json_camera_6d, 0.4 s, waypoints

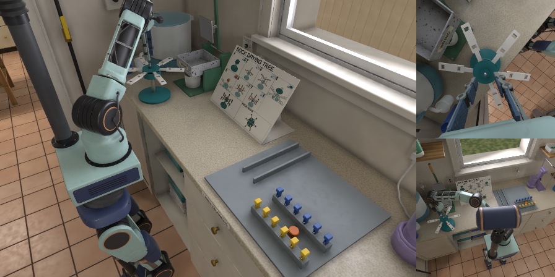R -282 -406 1385, 0 78 63, -14 63 -77, 46. Base. Camera 793, 0 -78 -63
{"arm": {"position": [-0.282, -0.406, 1.385], "rotation": [0.991, 0.085, -0.108, -0.137, 0.625, -0.768], "gripper": 0.046}, "base": [0.000, 0.000, 0.000]}

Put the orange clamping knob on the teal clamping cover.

{"arm": {"position": [-0.196, -0.327, 1.276], "rotation": [0.902, 0.265, -0.341, -0.432, 0.570, -0.699], "gripper": 0.046}, "base": [0.000, 0.000, 0.000]}
